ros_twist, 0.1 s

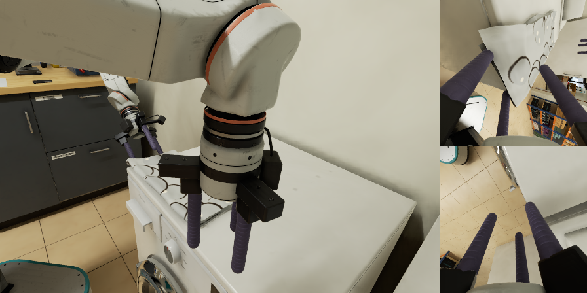R 773 -186 147, -1 0 -100, 43 90 0, 60. L 512 245 19, 59 -59 -55, 39 -39 83, 92. Camera 777 -424 406, -6 90 -44, 99 10 6

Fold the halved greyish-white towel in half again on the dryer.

right_twist: {linear: {x: 0.000, y: 0.000, z: 0.000}, angular: {x: 0.00, y: 0.00, z: 0.00}}
right_gripper: {position: 0.060}
left_twist: {linear: {x: 0.027, y: -0.038, z: -0.008}, angular: {x: 0.00, y: 0.00, z: 0.00}}
left_gripper: {position: 0.092}
